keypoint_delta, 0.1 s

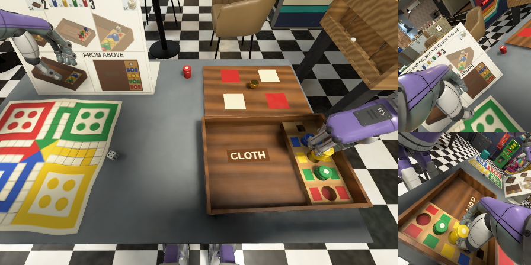R 310 349 155, 8 100 0, -100 9 -4, 25, tips 15 25 124, 23 66 125, 6 65 126, -10 43 56. L -327 245 323, 0 100 0, -17 0 -98, 39, tips 15 -20 124, 21 -74 125, 4 -74 125, -12 -75 122. Base. Head 0 60. Camera 427, 0 87 50, 100 0 0

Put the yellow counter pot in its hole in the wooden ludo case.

R500502500485501500515498501t501512497i499496499m499493497r500500500 L500500500499500495501500504t500500500i500499500m500500500r500500500 B500500500
